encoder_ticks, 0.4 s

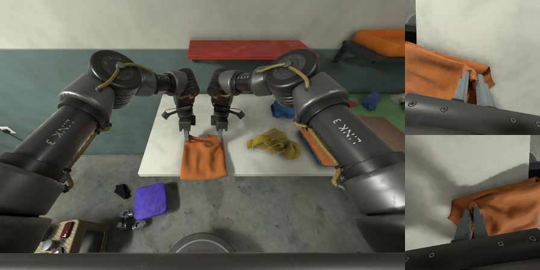R joints 99 -4 -130 59 -63 38 64, 588 -83 856, -20 0 -98, -98 -1 20, 7. L joints 99 -5 -130 58 -63 38 65, 588 75 856, -19 0 -98, 98 1 -19, 16. Torso joints 700. Base. Head 0 49. Camera 128 0 1394, 66 0 -75, 0 -100 0
3174,2005,564,2720,1334,2483,2777,7,3171,1994,568,2708,1330,2483,2793,16,700,0,0,2048,2047,2602

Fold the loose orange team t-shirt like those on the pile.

3170,2001,559,2699,1342,2473,2775,27,3166,1989,562,2691,1339,2472,2789,24,700,0,0,2048,2047,2602
